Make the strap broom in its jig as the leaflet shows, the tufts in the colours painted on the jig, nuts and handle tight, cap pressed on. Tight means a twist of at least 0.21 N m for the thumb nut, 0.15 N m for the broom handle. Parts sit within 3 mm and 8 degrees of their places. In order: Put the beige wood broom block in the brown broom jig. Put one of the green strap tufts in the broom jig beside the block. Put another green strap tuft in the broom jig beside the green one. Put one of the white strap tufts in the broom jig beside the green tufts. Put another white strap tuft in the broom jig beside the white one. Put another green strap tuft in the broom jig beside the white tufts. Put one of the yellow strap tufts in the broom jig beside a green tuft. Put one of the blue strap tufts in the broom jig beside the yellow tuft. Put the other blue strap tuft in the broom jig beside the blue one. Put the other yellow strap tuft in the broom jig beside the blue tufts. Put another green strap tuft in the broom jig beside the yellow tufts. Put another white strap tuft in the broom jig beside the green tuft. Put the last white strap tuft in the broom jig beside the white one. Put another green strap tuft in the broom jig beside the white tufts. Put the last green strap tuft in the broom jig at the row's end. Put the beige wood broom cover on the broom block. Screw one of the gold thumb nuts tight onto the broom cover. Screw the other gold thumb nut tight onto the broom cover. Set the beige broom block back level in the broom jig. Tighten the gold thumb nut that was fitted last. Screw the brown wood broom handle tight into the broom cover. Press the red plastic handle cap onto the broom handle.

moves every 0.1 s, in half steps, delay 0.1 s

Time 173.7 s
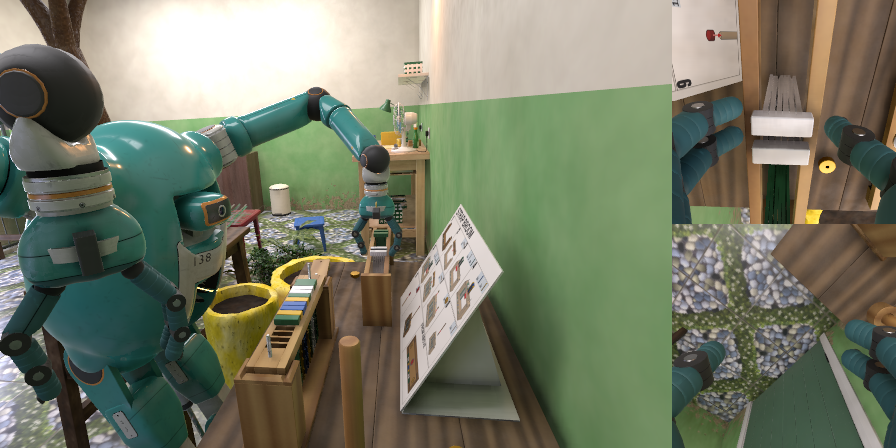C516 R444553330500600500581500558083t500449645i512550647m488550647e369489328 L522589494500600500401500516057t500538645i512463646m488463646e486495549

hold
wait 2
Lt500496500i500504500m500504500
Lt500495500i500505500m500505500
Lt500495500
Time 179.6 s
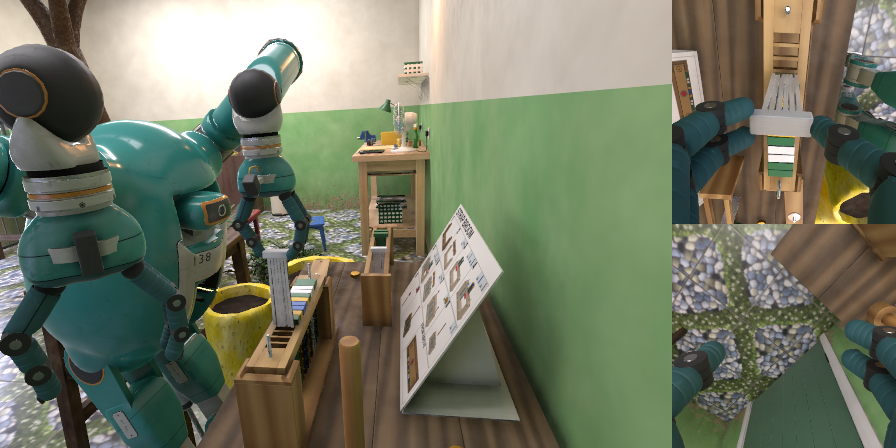C516 R444553330500600500581500558083t500449645i512550647m488550647e369489328 L471551399502600500401502516038t500526645i512471647m488472646e472474472

L500508500501500498500
L500508500
hold
L500502500
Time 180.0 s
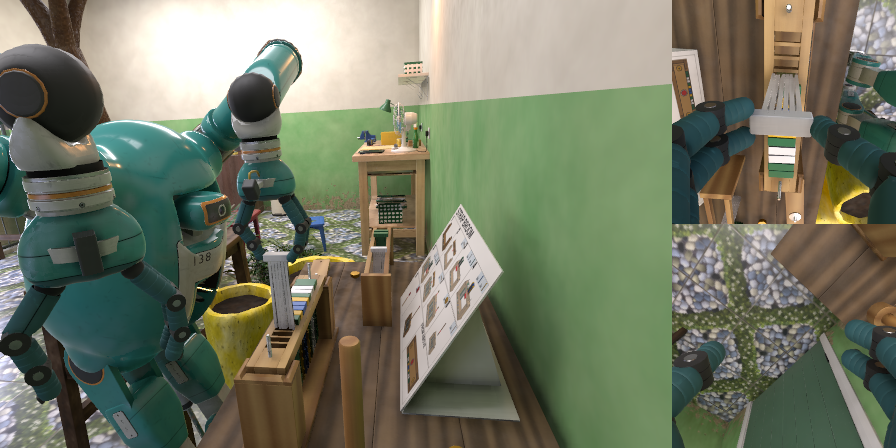C516 R444553330500600500581500558083t500449645i512550647m488550647e369489328 L471553399503600501401503516038t500526645i512471647m488472646e471475471

hold
hold
L500502500
L500506500
L500508500
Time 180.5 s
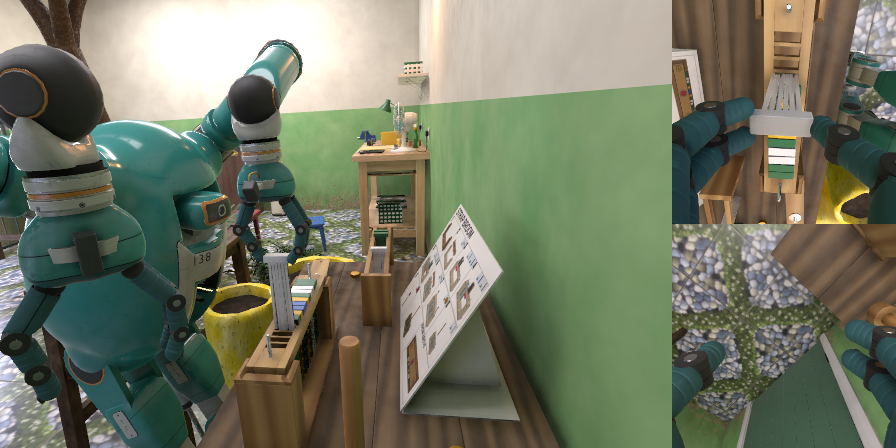C516 R444553330500600500581500558083t500449645i512550647m488550647e369489328 L471554399503600501401503516038t500526645i512471647m488472646e472475471

L500506500
L500504500
hold
hold
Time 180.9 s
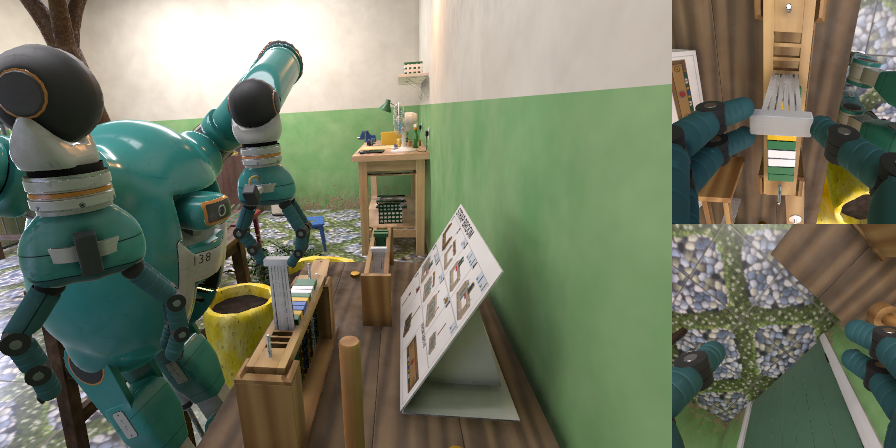C516 R444553330500600500581500558083t500449645i512550647m488550647e369489328 L471555399503600501401503516038t500526645i512471647m488472646e472476471

hold
L500504500
L502512501
L502526501
L500536500
